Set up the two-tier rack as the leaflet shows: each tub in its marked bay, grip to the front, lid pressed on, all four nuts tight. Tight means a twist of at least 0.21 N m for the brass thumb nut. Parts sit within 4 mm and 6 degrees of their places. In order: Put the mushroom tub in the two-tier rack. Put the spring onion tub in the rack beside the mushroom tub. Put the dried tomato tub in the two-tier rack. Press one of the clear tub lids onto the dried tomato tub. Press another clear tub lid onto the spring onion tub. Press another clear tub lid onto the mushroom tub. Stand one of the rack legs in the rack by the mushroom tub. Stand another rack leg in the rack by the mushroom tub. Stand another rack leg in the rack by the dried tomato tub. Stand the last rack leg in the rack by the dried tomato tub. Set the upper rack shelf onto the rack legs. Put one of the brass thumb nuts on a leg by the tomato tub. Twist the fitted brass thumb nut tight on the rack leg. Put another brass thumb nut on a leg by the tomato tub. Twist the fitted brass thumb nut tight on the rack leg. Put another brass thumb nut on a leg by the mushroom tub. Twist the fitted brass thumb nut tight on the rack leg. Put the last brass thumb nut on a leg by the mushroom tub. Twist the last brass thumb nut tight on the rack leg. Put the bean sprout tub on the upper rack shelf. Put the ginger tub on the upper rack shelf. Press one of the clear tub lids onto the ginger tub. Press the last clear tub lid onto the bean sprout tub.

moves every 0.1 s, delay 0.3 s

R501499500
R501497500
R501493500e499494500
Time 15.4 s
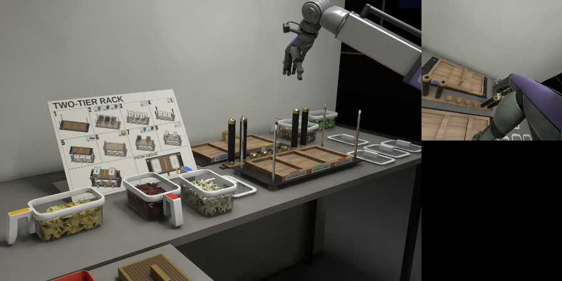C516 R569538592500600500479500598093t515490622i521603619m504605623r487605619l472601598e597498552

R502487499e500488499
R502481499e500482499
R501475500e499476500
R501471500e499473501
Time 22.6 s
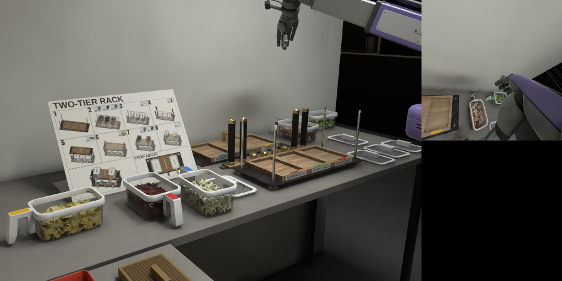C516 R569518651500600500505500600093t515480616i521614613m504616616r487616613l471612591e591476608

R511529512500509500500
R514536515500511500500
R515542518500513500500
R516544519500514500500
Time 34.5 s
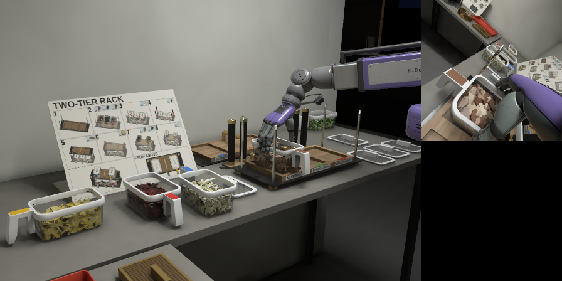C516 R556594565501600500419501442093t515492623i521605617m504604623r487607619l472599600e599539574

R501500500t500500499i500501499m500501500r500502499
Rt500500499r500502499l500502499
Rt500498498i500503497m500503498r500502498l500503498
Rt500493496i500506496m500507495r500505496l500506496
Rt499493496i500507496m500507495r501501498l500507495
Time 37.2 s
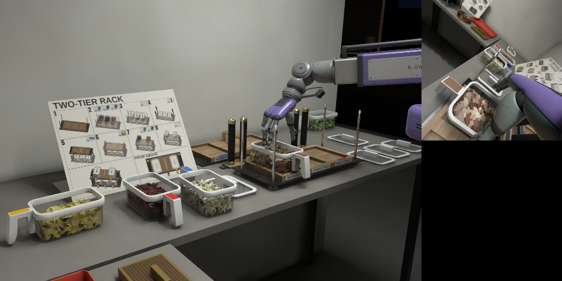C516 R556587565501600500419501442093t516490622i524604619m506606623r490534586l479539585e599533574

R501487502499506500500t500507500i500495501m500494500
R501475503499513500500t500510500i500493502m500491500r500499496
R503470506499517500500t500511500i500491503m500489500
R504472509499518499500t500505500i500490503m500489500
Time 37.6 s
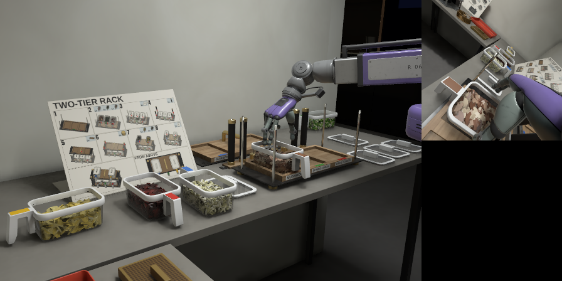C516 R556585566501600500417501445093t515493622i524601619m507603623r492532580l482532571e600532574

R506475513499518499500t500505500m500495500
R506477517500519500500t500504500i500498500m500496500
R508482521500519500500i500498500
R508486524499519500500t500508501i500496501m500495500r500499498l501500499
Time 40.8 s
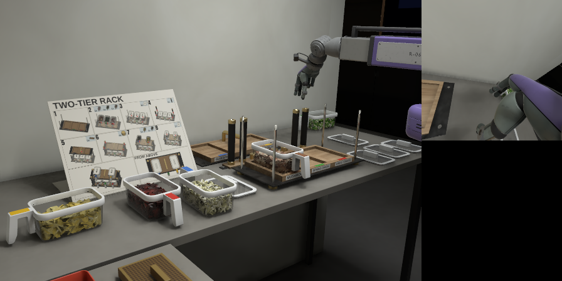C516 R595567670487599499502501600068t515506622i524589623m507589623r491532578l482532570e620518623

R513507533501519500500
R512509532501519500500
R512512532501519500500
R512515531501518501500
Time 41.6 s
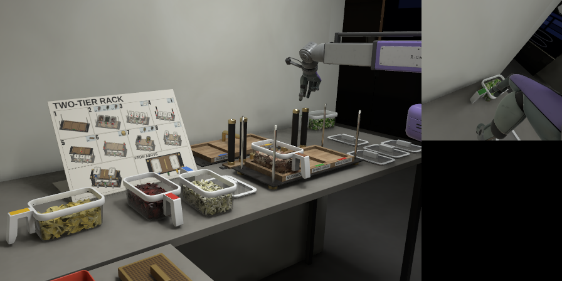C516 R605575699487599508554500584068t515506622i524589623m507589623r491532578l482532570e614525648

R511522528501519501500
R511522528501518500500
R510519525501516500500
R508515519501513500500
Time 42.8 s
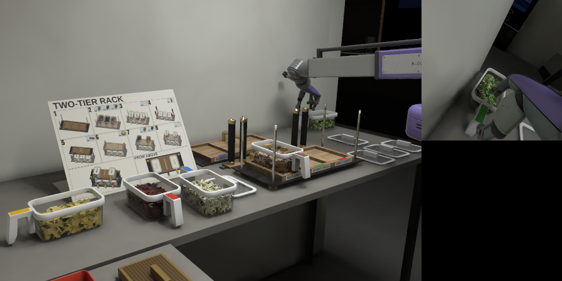C516 R613592720492598515586500551068t515506622i524589623m507589623r491532578l482532570e608540673

hold
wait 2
R499505500500499500500
R498512500
R498516500
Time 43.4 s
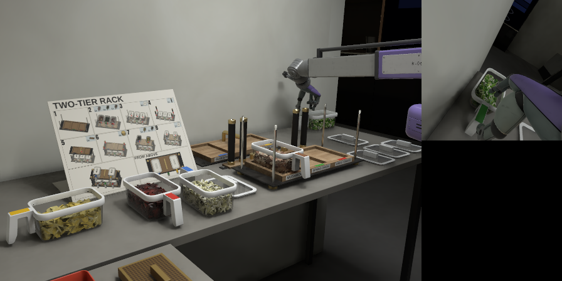C516 R613592719492598515586499551068t515506622i524589623m507589623r491532578l482532570e608540673

R500517499t500502500m500498500
R501516499t500505500i500497500m500495500
R501513499
R501508499t500504500i500496500m500495500
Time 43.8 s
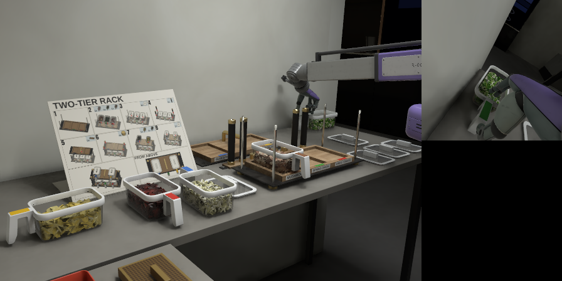C516 R612598720492599515586499551068t515506622i524589623m507589623r491532578l482532570e607545673

Ri500495500m500495500
Rt500502500i500494500m500495500
R501498500t500502500i500495500m500499500
Rt500503500i500495500
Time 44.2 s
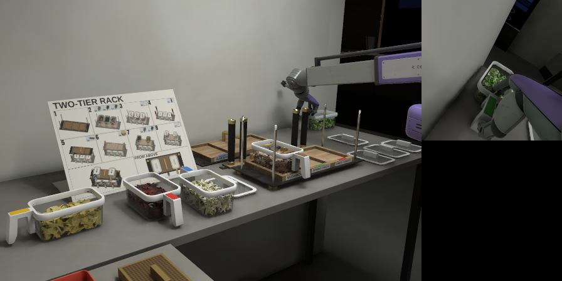C516 R612602719492598515586499551058t515511622i524585623m507583623r491532578l482532570e607549673

Rt500502500i500499500m500501500
Rt501513498i499493500m500492499r500499498l501500499
Rt502527494i499485499m499484497r500499496l501499496
Rt503538488i498478497m499479494
Rr500499496l502499496
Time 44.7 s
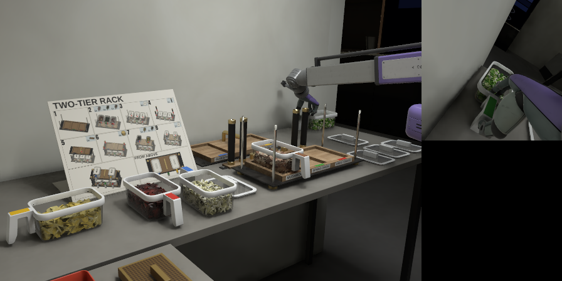C516 R612602720492599515586499551053t515513622i524581623m507582623r491532578l482532570e607549673

Rt504539487i498478496m499479494r500499496l502500496
Rr500499496l502500496
Rr500499496l501499496
Rr500499496l500499496
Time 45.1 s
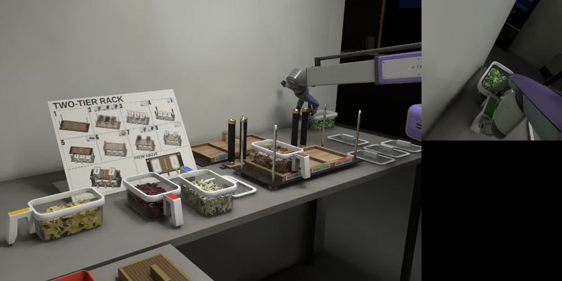C516 R612602720491598515586500551050t515515622i523579623m506580623r492530574l483531565e607549673

R501499499500500500500
R501494499r500499496l500500497
R501485498500499500500r500499496
R502474494501496500500
R504465487501491500500m500479494r500500496l500501499
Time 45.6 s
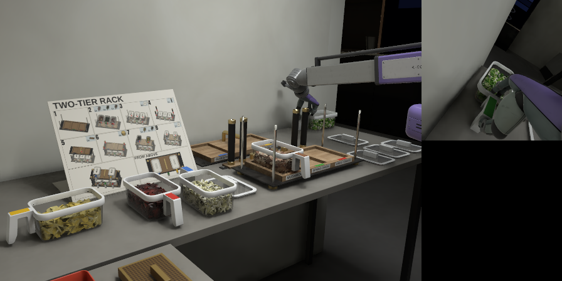C516 R612602720491599515586500552050t515515622i523579623m506580623r492529569l483530560e607548673

R505459480500486500500
R505458477500483499500
R506458477501483499500
R506458476501483500500
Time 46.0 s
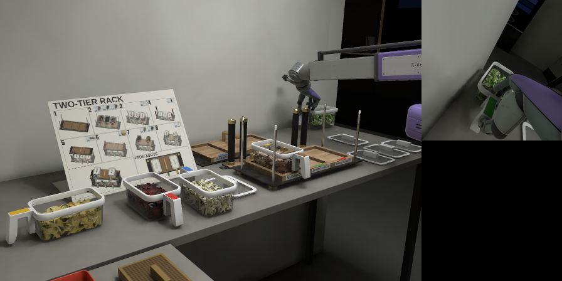C516 R612591716489598514581501559050t516515622i523579623m506579623r492528566l483531557e612537666

R506458476501482500500
R505457476501482499500t502538487r500500498
R505458477500483499500
R506458476500482500500
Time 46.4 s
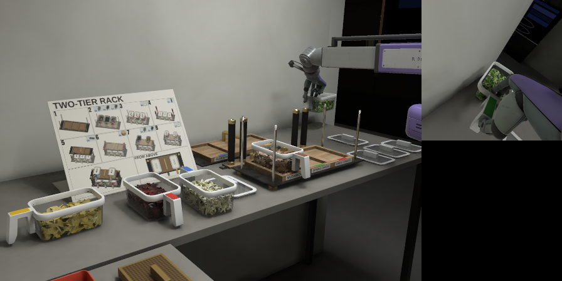C516 R614574706486598511563501578050t516515622i523579623m506579623r492529565l483531557e621522653

R506458476501482500500
R506459476501483500500
R505464479501485500500
R505472484500488500500
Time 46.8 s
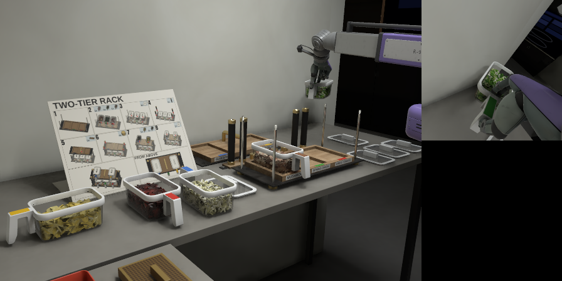C516 R615557696484598507541500591049t515515622i523579623m506580623r492529564l483531557e629508643

R503481490500493500500
R502491496501497500500
hold
hold
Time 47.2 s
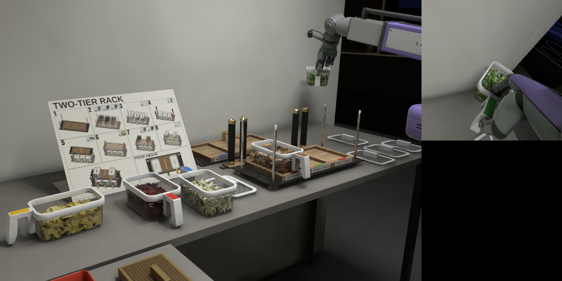C516 R617544688483598503522501598049t515515622i523579623m506580623r492529564l483531557e635499637

hold
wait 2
B498501500
B492505500
B484509500
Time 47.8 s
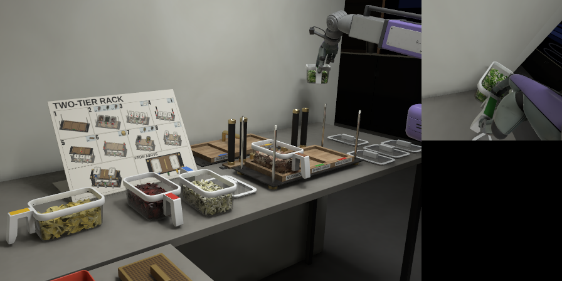C516 R617543688483598503521500598049t515515622i523579623m506580623r492529564l483531557e635498637

B475514500
B467519500
B460523499
B454526499
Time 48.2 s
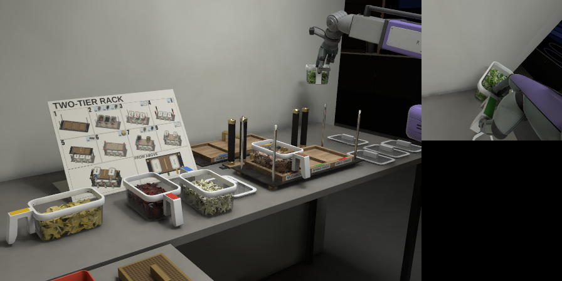C516 R615543683483598503521500598049t515515622i523579623m506580623r492529564l483531557e633498629

R501498499 B449529500
B445532500
B444533499
B442534499
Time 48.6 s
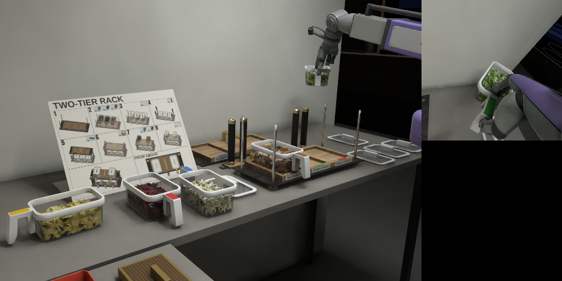C516 R609543663483598503521500598049t515515622i523579623m506580623r492529564l483531557e626498607

B442533500
B443532500
B446531500
B451528500
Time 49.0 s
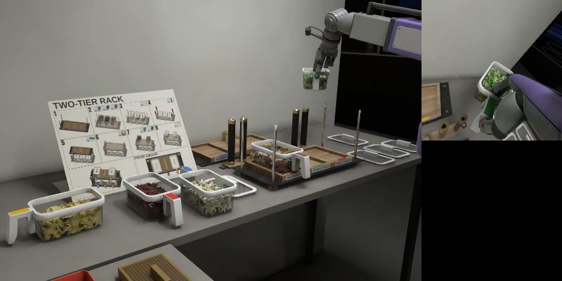C516 R600543635483598503521500598049t515515622i523579623m506580623r492529564l483531557e617498580

B456525499
B463522499
B470518500
B478513500
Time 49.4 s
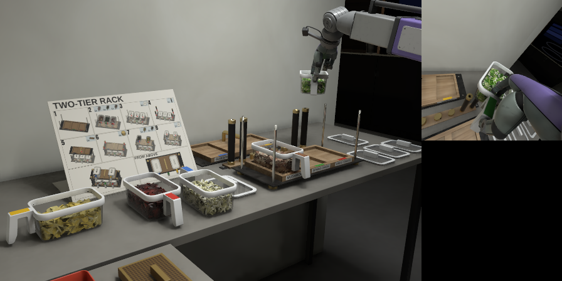C516 R592543610483598504521500598049t515515622i523579623m506580623r492529564l483531557e610498556

B486507500
R502499501501500500500
hold
hold
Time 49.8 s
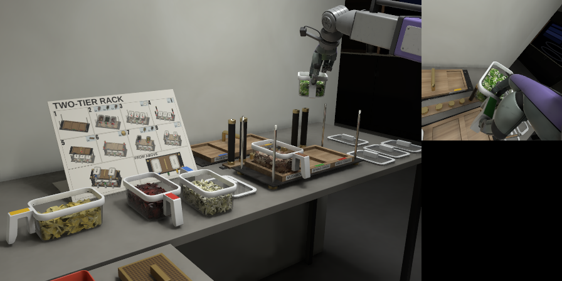C516 R588543597483598504521500598049t515515622i523579623m506580623r492529564l483531557e606498545

hold
hold
hold
R502498497501499500500
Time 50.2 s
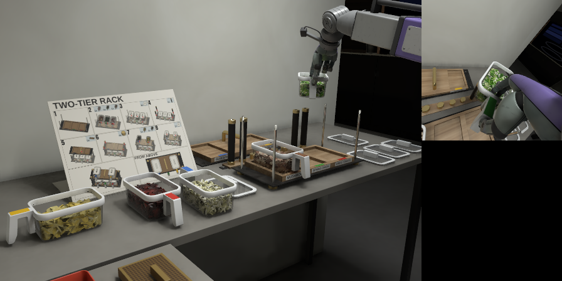C516 R588543596483598504521500598049t515515622i523579623m506580623r492529564l483531557e606498545

R504499487501495500500
R507501475501491500500
R509507466501486500500
R509513463501483500500
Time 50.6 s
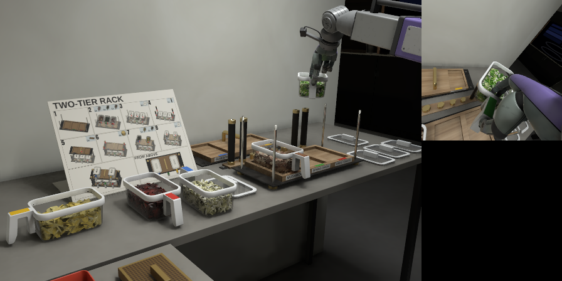C516 R588543596483598504520500598049t515515622i523579623m506580623r492529564l483531557e607499543

R509521465501482500500
R508528469500482500500
R506535475500482500500
R505540479500481500500
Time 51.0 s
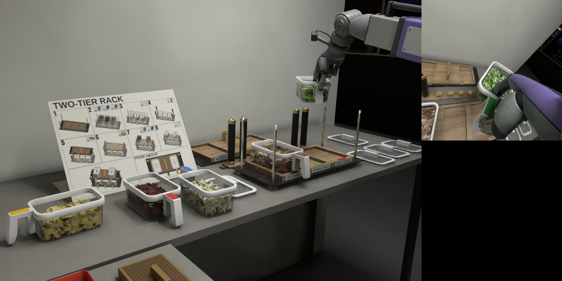C516 R591548582483598501499499600049t515515622i523579623m506580623r492529564l483531557e616504530

R505544482501481500500
R505547483501482501500
R505547484500482501500
R504545486500483500500
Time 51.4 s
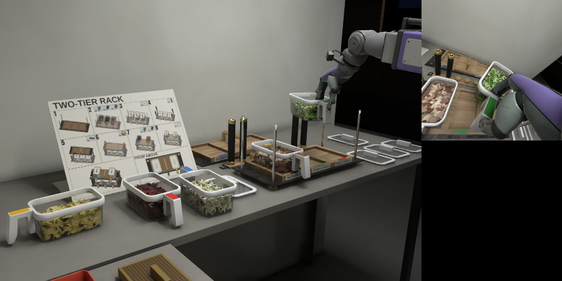C516 R593564572484599496473500596049t515515622i523579623m506580623r492529564l483531557e624518525

R503536488501486500500
R503527490501490501500
R503513494500494501500
R502503498
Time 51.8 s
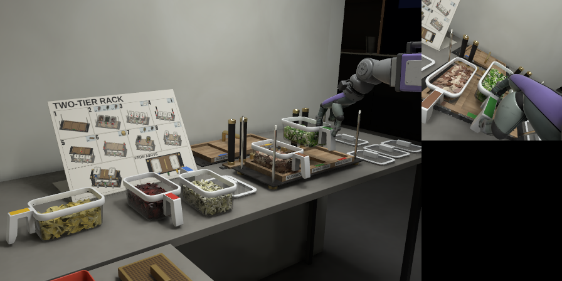C516 R594584565485599492450500586049t515515622i523579623m506580623r492529564l483531557e628533524

hold
hold
R499503500502501501500
R497507500
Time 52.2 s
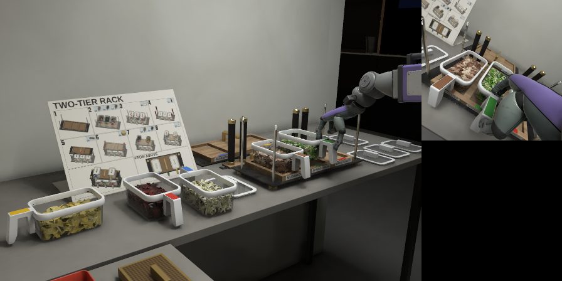C516 R594589563486599490443500582049t515515622i523579623m506580623r492529564l483531557e630536524

R498509500
R500510500500500500500t502530492i499483498m500484496
R501509499t500511498i500494500m500494499r500500499
R501506499t500499500i500501500m500501500r500500501
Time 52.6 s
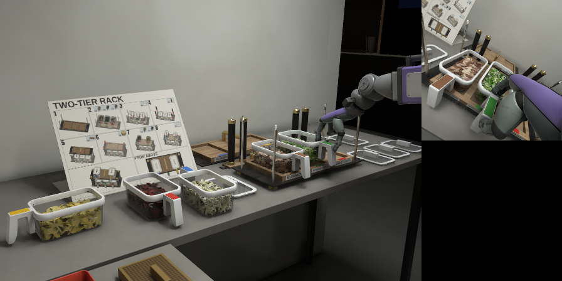C516 R593592563485599492444499583049t515515622i523579623m506580623r492529564l483531557e629539524

Rr499500500
R502500500t500499500i500501500m500501500r500500499
Rr500500499
R501500500t500497500i500502500m500502500
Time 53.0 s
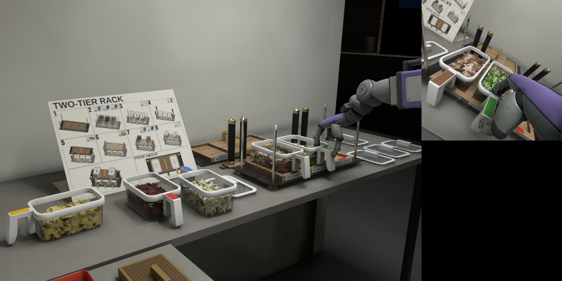C516 R593595563486599491444499583053t515513622i524581623m506581623r492528565l483531557e629541524

Rt500493500i500506500m500507500r500500503l500500504
Rt500492500i500508500m500508500r500501506
Rt500496500i500505500m500505500l500500509
Rt500500499i500501500m500501500l500499507
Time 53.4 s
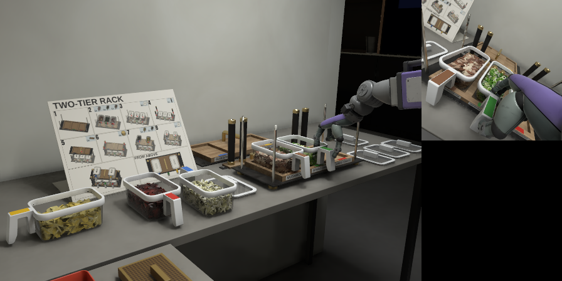C516 R593595564486599491444499583059t515510622i524583623m506584623r492528565l483531557e629541524

Rr499501503l500500506
R501493499r499501503l500501503
R501483499r499501503l500501502
R497472499i500501500r500501503l500501502
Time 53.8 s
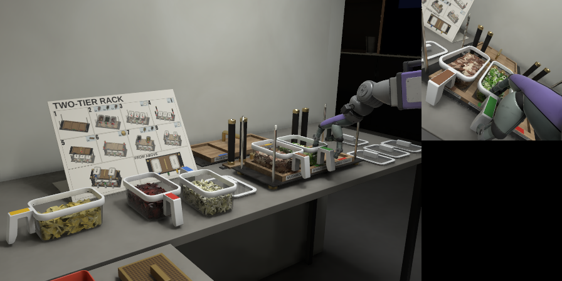C516 R593595564486599491444499583067t515506622i524588623m507589623r492530572l482530565e629541524

R491463499r500501503l500501502
R481460495501500499500l500501502
R469462488m500501500r500500502l500501502
R461465481501499499500r500500501l500500502
